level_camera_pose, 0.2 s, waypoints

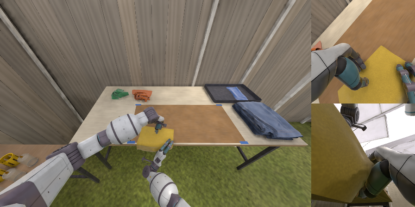R 96 783 400, 60 -3 80, 22 -96 -20, 70, tips 22 14 153, 30 101 155, 6 108 155. L 21 716 482, -8 98 -16, -42 -18 -89, 30, tips 21 -33 153, 30 -83 154, 6 -83 154. Base. Head 0 42. Camera 1550, 0 67 74, 100 0 0
R524696350560497580522404480070t500500500i500500500m500500500 L505679370492598484458482411030t500500500i500500500m500500500 B500500500 E500500

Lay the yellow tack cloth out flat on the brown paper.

R524696350560497580522404480067t500501500m500494500 L505680371492598484458483411030
